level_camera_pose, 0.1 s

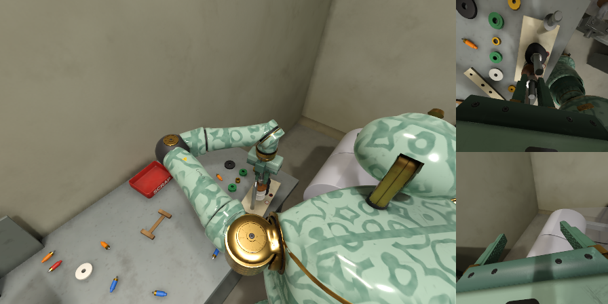R 583 587 701, 10 34 93, 99 -2 -10, 110. L 127 659 547, 0 100 -1, 86 0 -52, 21. Base. Camera 1594, 0 69 72, 100 -1 0
R646647425510534593599498490110 L532665387500600499586500448021 B500500500

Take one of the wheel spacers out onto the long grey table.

R646647425511534593599497490110 L532655387500600499586500448000
